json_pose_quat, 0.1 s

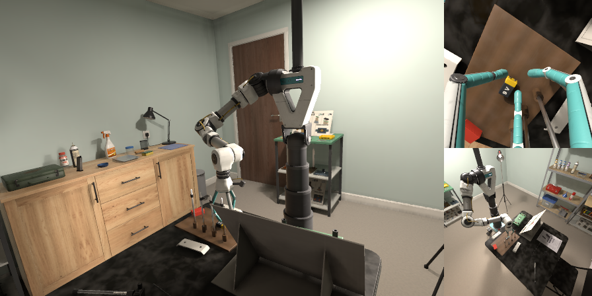R 468 -140 770, 0 0 -100, 100 1 0, 42, tips 0 -28 199, 24 14 199, -24 14 199. Camera 1170 476 1307, -74 -64 -22, -64 76 -8
{"arm": {"position": [0.468, -0.140, 0.770], "rotation": [0.001, 0.702, 0.712, 0.001], "gripper": 0.042, "thumb": [0.000, -0.028, 0.199], "index": [0.024, 0.014, 0.199], "middle": [-0.024, 0.014, 0.199]}}

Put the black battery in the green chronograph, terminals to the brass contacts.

{"arm": {"position": [0.468, -0.170, 0.784], "rotation": [0.000, 0.706, 0.708, -0.002], "gripper": 0.043, "index": [0.024, 0.013, 0.199]}}
